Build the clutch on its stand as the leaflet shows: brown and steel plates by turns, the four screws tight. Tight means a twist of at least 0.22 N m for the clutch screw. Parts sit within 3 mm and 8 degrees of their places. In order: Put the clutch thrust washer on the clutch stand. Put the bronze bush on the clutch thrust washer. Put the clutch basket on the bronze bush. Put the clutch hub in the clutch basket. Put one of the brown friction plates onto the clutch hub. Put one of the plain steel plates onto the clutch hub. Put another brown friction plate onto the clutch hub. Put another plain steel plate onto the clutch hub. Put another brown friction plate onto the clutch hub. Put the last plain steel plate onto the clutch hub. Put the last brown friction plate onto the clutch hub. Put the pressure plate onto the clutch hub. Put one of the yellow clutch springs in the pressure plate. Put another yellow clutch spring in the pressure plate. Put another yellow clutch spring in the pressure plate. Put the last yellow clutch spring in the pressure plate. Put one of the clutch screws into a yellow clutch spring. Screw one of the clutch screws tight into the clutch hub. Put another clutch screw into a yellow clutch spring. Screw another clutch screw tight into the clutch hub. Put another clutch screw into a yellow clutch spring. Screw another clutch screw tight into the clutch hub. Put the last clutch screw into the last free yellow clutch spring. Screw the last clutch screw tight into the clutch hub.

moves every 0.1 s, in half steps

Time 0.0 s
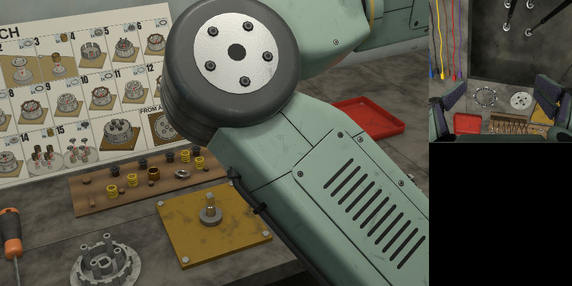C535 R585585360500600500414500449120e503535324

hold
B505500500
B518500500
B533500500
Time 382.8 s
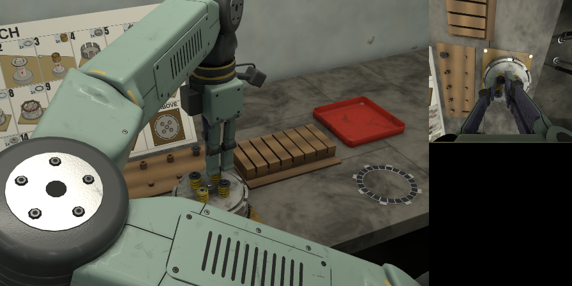C535 R500602389500600500556500417016e472552304

R498500499501390498500e501496498
R499500497500392500500e501496498
R501500498500392500500e499502502
R500500500500394500500e497510503
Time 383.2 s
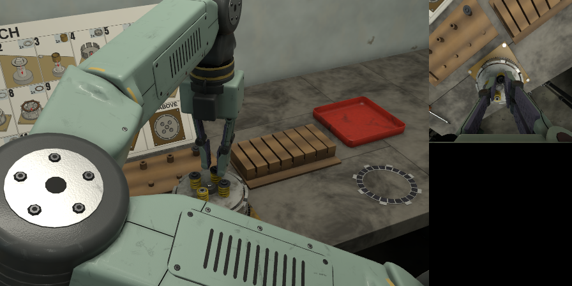C535 R499602389500600500599500484016e472551303

R500500500498394499500e499506502
R500500500498392499500e503492499
R501500498500392500500e501496498
R501500498500394500500e496508499
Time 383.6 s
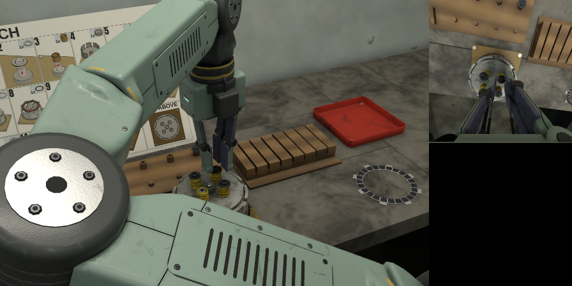C535 R499602389500600500580500560016e472552303

R500502500500394500500e498504499
R502500501500394500500e499502502
R503498499500392500500e502498501
R502500501500396500500e499502502
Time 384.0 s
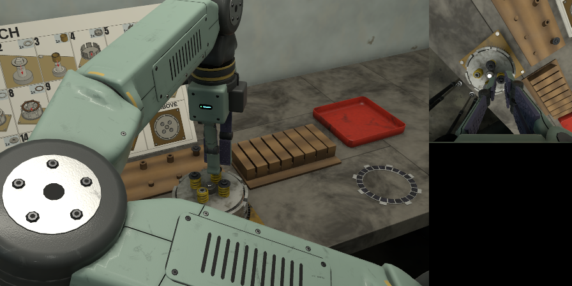C535 R499602389500600500515500599016e472552303

R500500500498410499500e499506504
R500500500498434499500
R500504500500466500500
R500508500
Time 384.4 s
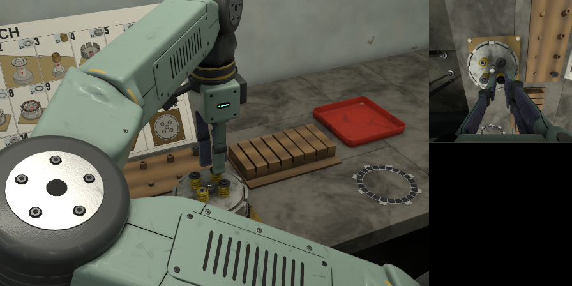C535 R499603389500600500465500594016e472552303

R500508500500498500500
R500506500500500500484
R500504500500500500500
hold
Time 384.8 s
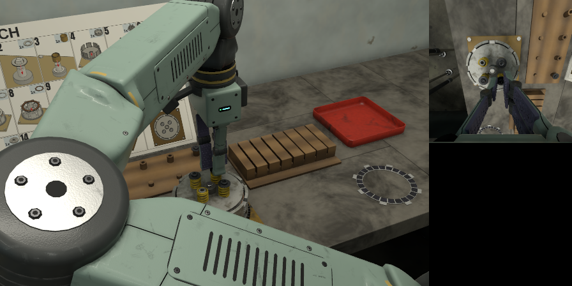C535 R499604389500600500465500593009e472552303

R501504498
R501504498
hold
hold
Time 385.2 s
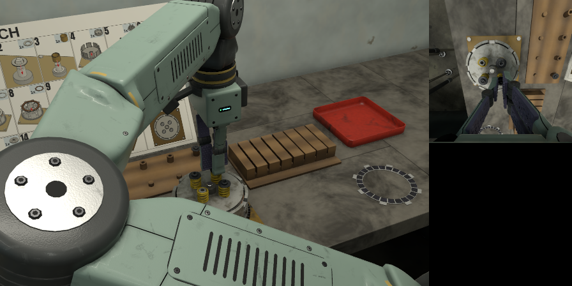C535 R499604389500600500464500593007e472552303

hold
R501504498500524500500
R501504498500552500500
R498504499498580499500
